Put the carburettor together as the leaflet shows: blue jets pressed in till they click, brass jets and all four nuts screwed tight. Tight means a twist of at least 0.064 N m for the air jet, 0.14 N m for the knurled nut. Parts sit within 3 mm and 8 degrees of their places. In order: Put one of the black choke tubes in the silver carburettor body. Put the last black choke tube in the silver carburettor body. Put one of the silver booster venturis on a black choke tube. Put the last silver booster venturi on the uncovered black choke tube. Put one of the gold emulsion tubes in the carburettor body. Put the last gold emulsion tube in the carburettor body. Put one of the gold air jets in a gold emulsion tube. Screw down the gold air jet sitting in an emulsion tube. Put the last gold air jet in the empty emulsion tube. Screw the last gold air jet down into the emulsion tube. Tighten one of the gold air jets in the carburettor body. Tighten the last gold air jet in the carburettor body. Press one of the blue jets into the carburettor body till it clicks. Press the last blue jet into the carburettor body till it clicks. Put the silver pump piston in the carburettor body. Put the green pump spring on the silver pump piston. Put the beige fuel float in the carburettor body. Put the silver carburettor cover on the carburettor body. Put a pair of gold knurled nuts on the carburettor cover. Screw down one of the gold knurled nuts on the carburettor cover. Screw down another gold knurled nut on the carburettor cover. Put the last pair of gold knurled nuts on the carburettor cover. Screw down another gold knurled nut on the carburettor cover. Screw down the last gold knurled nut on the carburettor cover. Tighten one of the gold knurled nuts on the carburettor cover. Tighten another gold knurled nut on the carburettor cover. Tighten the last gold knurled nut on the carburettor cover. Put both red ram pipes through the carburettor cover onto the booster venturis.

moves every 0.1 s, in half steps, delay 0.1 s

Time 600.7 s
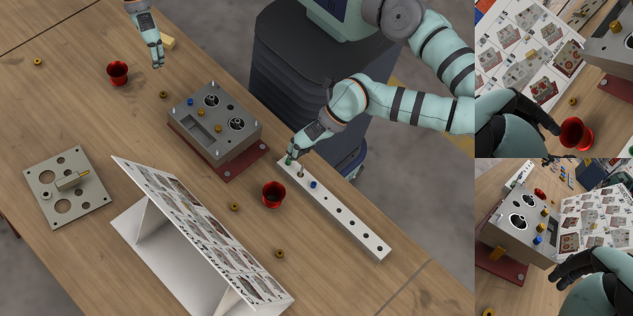C559 R472792494501600500539500408054t513506605i518573605m503572605e461761587 L564798428499600501584500555015t513480604i513441605m505464562e655735426

L559534472
L537554486500496498500
L514568499500498498500
L501568506
L499556508
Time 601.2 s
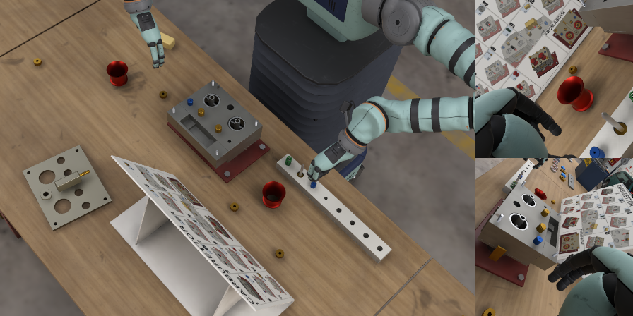C559 R472792494501600500539500408054t513506605i518573605m503572605e461762586 L573813425500600501582500557015t513480604i513441605m505464562e659737428

L499542506
L499532506
L500524504
L502518500
L500514500
